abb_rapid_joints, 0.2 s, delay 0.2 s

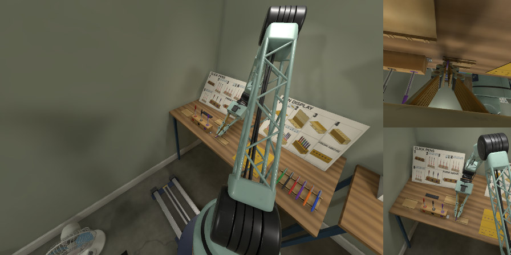R joints 60 52 101 24 76 14, 429 -420 36, 0 79 -61, -100 0 0, 4. Torso joints 7. Camera 45 157 684, 58 -47 -67, -63 -78 0
MoveAbsJ [59.8,51.8,101.0,24.0,76.4,13.7], vmax, fine, tool0;
g_MoveTo 4.5;
Set_torso [7.4];

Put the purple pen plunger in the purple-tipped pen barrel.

MoveAbsJ [59.4,48.8,102.1,23.6,76.2,14.9], vmax, fine, tool0;
g_MoveTo 0.0;
